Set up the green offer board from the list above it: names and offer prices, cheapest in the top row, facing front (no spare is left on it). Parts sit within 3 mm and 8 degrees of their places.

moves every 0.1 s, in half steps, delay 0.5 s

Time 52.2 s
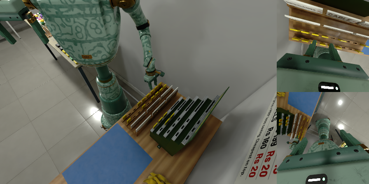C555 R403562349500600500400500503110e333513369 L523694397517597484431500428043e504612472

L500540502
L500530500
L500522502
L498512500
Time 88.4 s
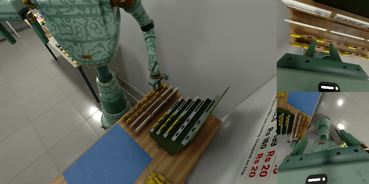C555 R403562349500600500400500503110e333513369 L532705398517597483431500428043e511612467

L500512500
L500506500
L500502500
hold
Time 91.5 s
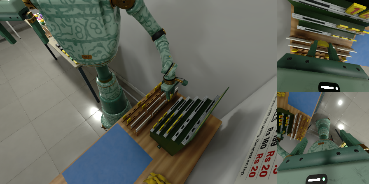C555 R403562349500600500400500503110e333513369 L547669357517597483431500428035e529613438

L534478418
L527502438
L516518463
L507520486
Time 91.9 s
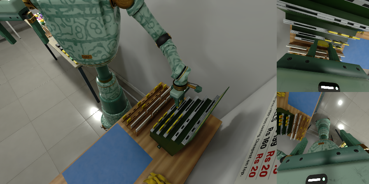C555 R403562349500600500400500503110e333513369 L555656337517597484431500428035e534610418

L500516500498502499500
L499512504
L499508502
hold
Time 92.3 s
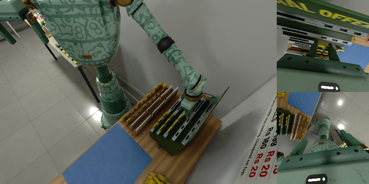C555 R403562349500600500400500503110e333513369 L563652320517597484431500428035e534603398

L498500500
hold
hold
hold
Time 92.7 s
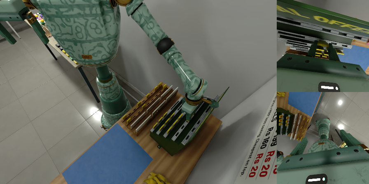C555 R403562349500600500400500503110e333513369 L564655318517597483430500428035e533603397

L500500500
L500502500
L500506502
L500510502
L500510502
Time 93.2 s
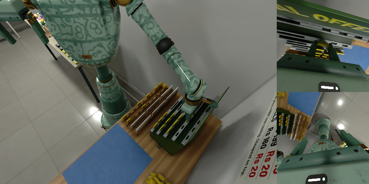C555 R403562349500600500400500503110e333513369 L563655318517597483430500428035e533604397

L500508502
L500510500
L500510500
L500510500
L500508502
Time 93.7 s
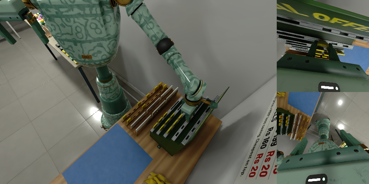C555 R403562349500600500400500503110e333513369 L564657318517597483430500428035e532604397

hold
hold
hold
L500502500500500500515
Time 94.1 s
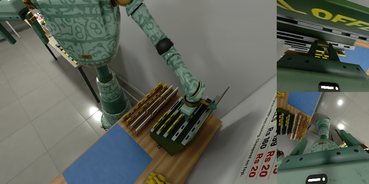C555 R403562349500600500400500503110e333513369 L564659318517597483430500428035e532604396

L500502500500500500508
hold
hold
hold
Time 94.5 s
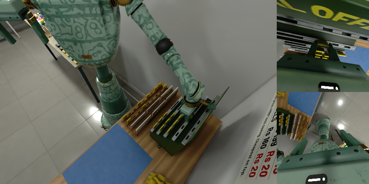C555 R403562349500600500400500503110e333513369 L564660318518597483430500428035e532604397

L499494502
L494480508
L487464515
L476442528
L467424545
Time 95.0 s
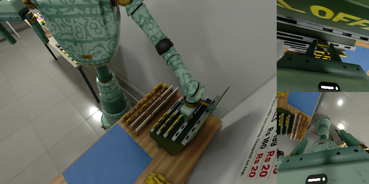C555 R403562349500600500400500503110e333513369 L564660318518597483430500428043e532604396

L462428566
L462446585
L465470598e514508585
L469490606e504512596
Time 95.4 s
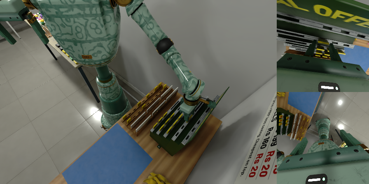C555 R403562349500600500400500503110e333513369 L562656319518597483430500428043e533605399

L471512605e493512600
L475526606e476514602
L481536603502498501500e462516601
L483546603e452516602
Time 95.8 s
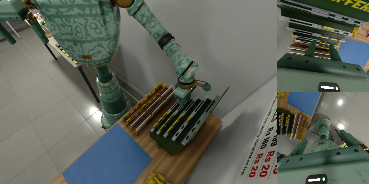C555 R403562349500600500400500503110e333513369 L554642333518597482430500428043e537606413

L486552598e443512598
L491558594e437506593
L493564592
L490568591
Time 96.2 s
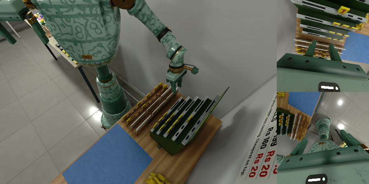C555 R403562349500600500400500503110e333513369 L548643356518597482430499429043e535609436

L490572589
L491578586
L494578579
L494576573
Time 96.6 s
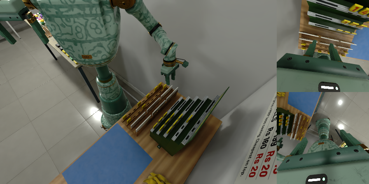C555 R403562349500600500400500503110e333513369 L545654378517597483431500428043e522612458

L494578569
L494582569
L495586567
L496588563
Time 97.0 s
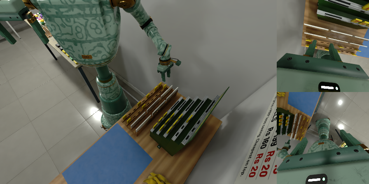C555 R403562349500600500400500503110e333513369 L543670397517597483431500428043e508609474

L497592556
L499592549
L499586533
L500576518
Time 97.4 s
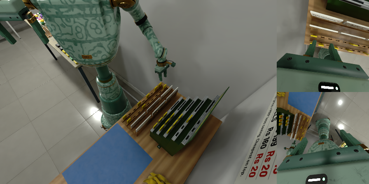C555 R403562349500600500400500503110e333513369 L542689413517597483431500428043e500606481

L502556508
L500540502
L500530500
L498522500
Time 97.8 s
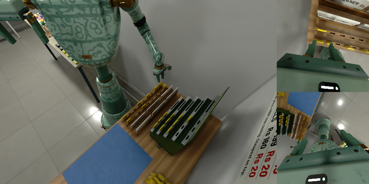C555 R403562349500600500400500503110e333513369 L542709426517597483431500428043e498609479

L499512502
L499506502
hold
hold
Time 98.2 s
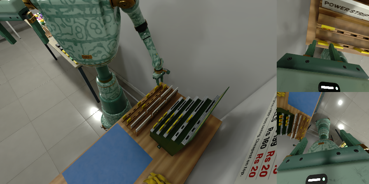C555 R403562349500600500400500503110e333513369 L542723428518597483431500428043e501614472

hold
hold
L500500500
hold
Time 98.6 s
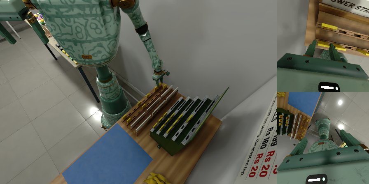C555 R403562349500600500400500503110e333513369 L542727428518597483431500428043e501615469

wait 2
L500500500500500500460
L500500500500500500460
L500500502500500500490
L500500502500500500490
L500488502500500500490
L500470502
L503448495
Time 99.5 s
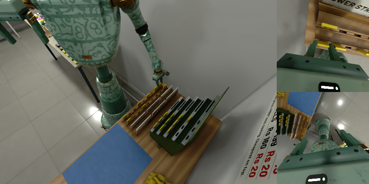C555 R403562349500600500400500503110e333513369 L542727428518597483431500428035e501615469

L510424481
L519410465
L524412453e510482516
L529416446
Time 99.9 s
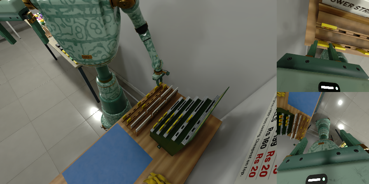C555 R403562349500600500400500503110e333513369 L542725428517597483431499428035e501615470

L531416437
L527416432
L523418429
L518420428
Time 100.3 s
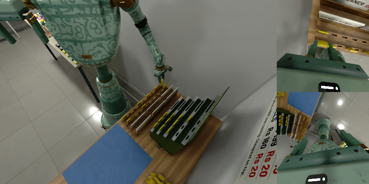C555 R403562349500600500400500503110e333513369 L544708423518597483431500428035e500609477

L516422427
L516428427
L512434421
L510436418
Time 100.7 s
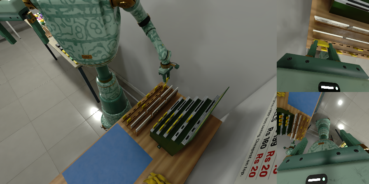C555 R403562349500600500400500503110e333513369 L550690410518597483431500428035e506607477

L507438416
L506440412
L503444409e549504419
L501446407e545500411
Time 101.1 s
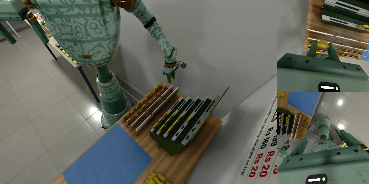C555 R403562349500600500400500503110e333513369 L554673394518597483431500428035e515608471

L498448404e542494408
L496450402e539488403
L494454403e531484403
L491458399e520484399
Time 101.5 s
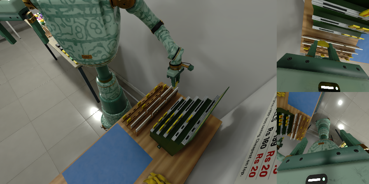C555 R403562349500600500400500503110e333513369 L556659375518597483431500428035e527609457

L491464397e509486395
L492476395e494490395
L492488395e480492396
L493504399e469494402
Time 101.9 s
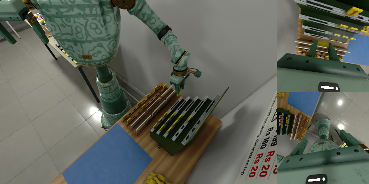C555 R403562349500600500400500503110e333513369 L555648353518597483431500428035e537608436

L496524404
L500538422
L507548449498502499500
L506544474
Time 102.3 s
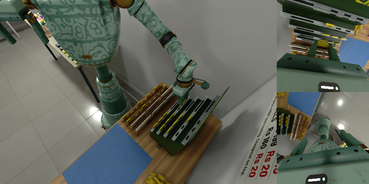C555 R403562349500600500400500503110e334513369 L554642330517597484431500428035e539604413

L500534492
L496524499
L496514501
L498506500
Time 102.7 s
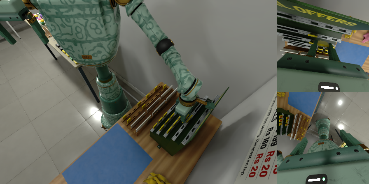C555 R403562349500600500400500503110e334513369 L554648311517597484431500428035e532602392

L498504500
hold
L500502502
hold
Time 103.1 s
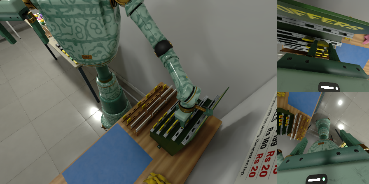C555 R403562349500600500400500503110e333513369 L555654309518597483431500428035e529602389

hold
hold
L500500500
L500504498
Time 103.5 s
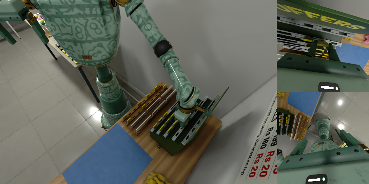C555 R403562349500600500400500503110e333513369 L554655309518597483430500428035e529602389

L500508498
L500510500
L500510502
L500510502
L500512502
L500514500
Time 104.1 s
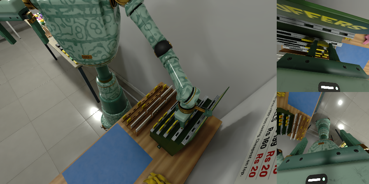C555 R403562349500600500400500503110e333513369 L554656309518597483430500428035e529602389

L500512500
L500506500
hold
hold
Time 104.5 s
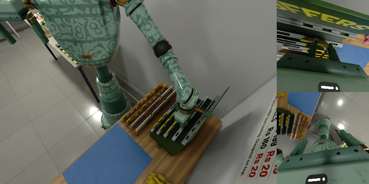C555 R402562349500600500400500503110e333513369 L555658309518597483430500428035e528602388

hold
L500500500500500500514
L500500500500500500508
hold
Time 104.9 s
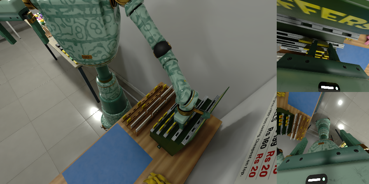C555 R403562349500600500400500503110e333513369 L555660309517597483430500428035e528603388

hold
hold
L499494502
L494480508
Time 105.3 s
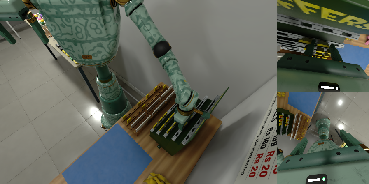C555 R403562349500600500400500503110e333513369 L555660308518597483430500428049e528603388

L487464513
L476442528
L467426545
L468430565
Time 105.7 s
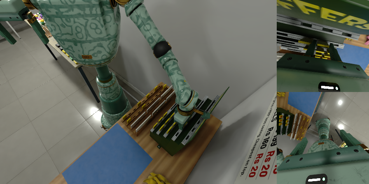C555 R403562349500600500400500503110e333513369 L554660308518597483430500428043e528603388

L472440582
L479462597
L484482606
L488502608
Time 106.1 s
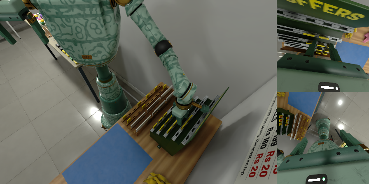C555 R403562349500600500400500503110e333513369 L550650313518597483430500428043e530604393

L493520604e505506601
L497534603e485514604
L501542602e472516607
L505548601e463514605
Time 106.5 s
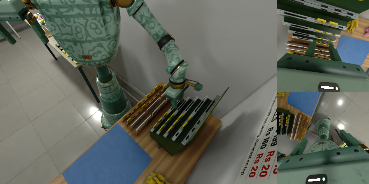C555 R403562349500600500400500503110e333513369 L545639332518597482430500428043e536606408

L507554599e454512601
L508560595
L507564591
L506566587
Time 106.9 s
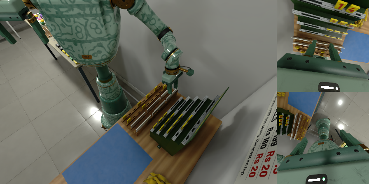C555 R403562349500600500400500503110e333513369 L544644355518597482430500428043e537608432

L507568585
L509572582
L508574580
L507576576
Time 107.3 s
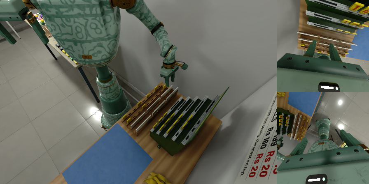C555 R403562349500600500400500503110e333513369 L545657376517597483430500428043e527610454

L509578572
L512584567
L512588561
L510590553
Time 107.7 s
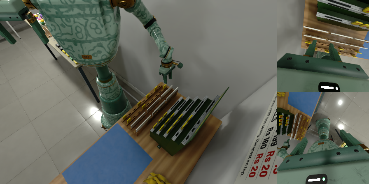C555 R403562349500600500400500503110e333513369 L547673395517597483430500428043e516608470

L511590547
L508582533
L502572518
L499556506
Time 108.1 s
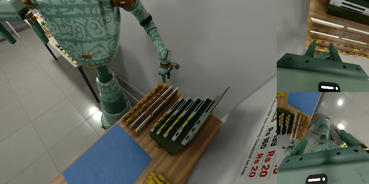C555 R403562349500600500400500503110e333513369 L549691410517597483430500428043e509606477

L499542502
L500530500
L498522500
L498514500
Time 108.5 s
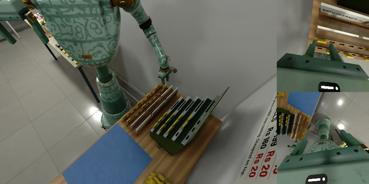C555 R403562349500600500400500503110e333513369 L551710419517597483430500428043e508609473

L500508498
L500504500
hold
hold
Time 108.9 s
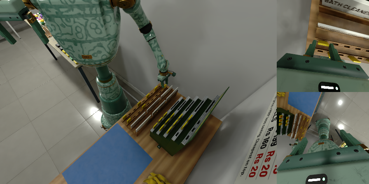C555 R403562349500600500400500503110e333513369 L551720419518597483430500428043e508614467

L500500500
hold
hold
hold
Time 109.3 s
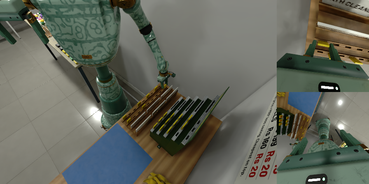C555 R403562349500600500400500503110e333513369 L551721419518597483430500428043e509615466

L498500500500500500460
L498500500500500500460
L500500500500500500465
hold
L500490500
L500472500
L498448490
L496426474
L496416456
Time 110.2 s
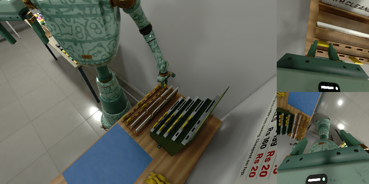C555 R403562349500600500400500503110e333513369 L551721419518597483430500428035e508615466

L495416442
L494418430
L494422423e508510482
L493428417
